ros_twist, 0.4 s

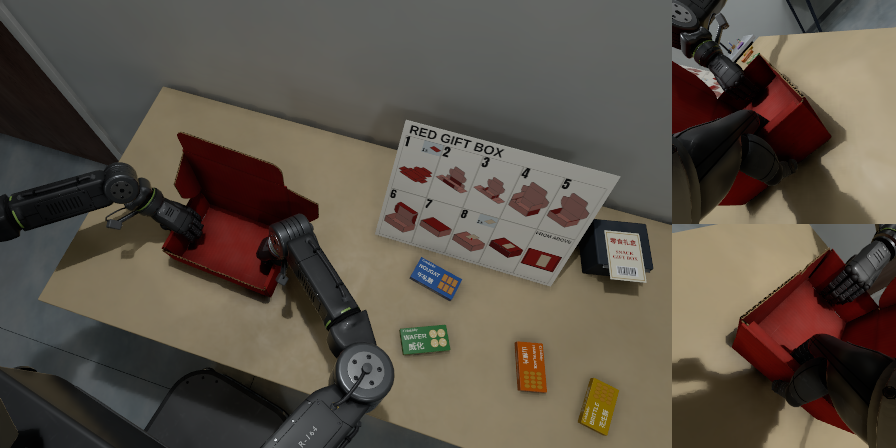R 510 -23 23, 5 -30 -95, -14 94 -31, 5, tips 14 32 103, 16 50 104, 4 50 105, -10 49 101, -23 49 91. L 464 217 20, -1 0 -100, -14 99 0, 13, tips 13 -29 103, 17 -54 104, 3 -55 104, -10 -55 101, -23 -57 92. Base. Camera 286 -288 1027, 34 19 -92, 48 -88 0

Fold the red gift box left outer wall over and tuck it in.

right_twist: {linear: {x: 0.000, y: 0.000, z: 0.000}, angular: {x: 0.00, y: 0.00, z: 0.00}}
right_gripper: {position: 0.000}
right_thumb: {thumb_x: 0.000, thumb_y: 0.000, thumb_z: 0.000}
right_index: {index_x: 0.000, index_y: 0.000, index_z: 0.000}
right_middle: {middle_x: 0.000, middle_y: 0.000, middle_z: 0.000}
right_ring: {ring_x: 0.000, ring_y: 0.000, ring_z: 0.000}
right_little: {little_x: 0.000, little_y: 0.000, little_z: 0.000}
left_twist: {linear: {x: 0.000, y: 0.000, z: 0.000}, angular: {x: 0.00, y: 0.00, z: 0.00}}
left_gripper: {position: 0.000}
left_thumb: {thumb_x: 0.000, thumb_y: -0.006, thumb_z: -0.001}
left_index: {index_x: -0.001, index_y: 0.005, index_z: -0.001}
left_middle: {middle_x: 0.000, middle_y: 0.008, middle_z: -0.001}
left_ring: {ring_x: -0.001, ring_y: 0.005, ring_z: 0.001}
left_little: {little_x: 0.000, little_y: 0.010, little_z: 0.000}
cmd_vel: {linear: {x: 0.000, y: 0.000}, angular: {z: 0.000}}
